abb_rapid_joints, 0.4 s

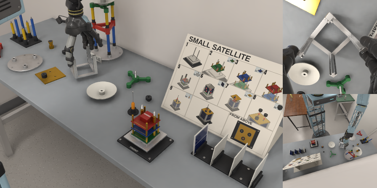R joints -23 71 -16 99 58 17 -35, 670 113 113, 2 0 -100, 100 -5 2, 131, tips 0 -79 176, 30 70 179, 0 75 178, -30 106 170. Torso joints 858. Base. Camera -328 -623 774, 74 33 -59, 41 -91 0
MoveAbsJ [-23.5,71.1,-15.8,99.2,57.5,17.4,-35.2], vmax, fine, tool0;
g_MoveTo 131.3;
Set_thumb [0.0,-79.1,176.3];
Set_index [30.3,69.6,178.7];
Set_middle [0.0,75.5,178.3];
Set_ring [-30.3,105.9,170.4];
Set_torso [857.9];
Set_base [0.0,0.0,0.0];

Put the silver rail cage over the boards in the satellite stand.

MoveAbsJ [-24.1,68.6,-16.9,101.7,58.4,18.2,-36.5], vmax, fine, tool0;
g_MoveTo 116.3;
Set_thumb [0.0,-64.7,178.6];
Set_index [30.3,59.3,180.0];
Set_middle [0.0,61.6,180.3];
Set_ring [-30.3,95.7,175.2];
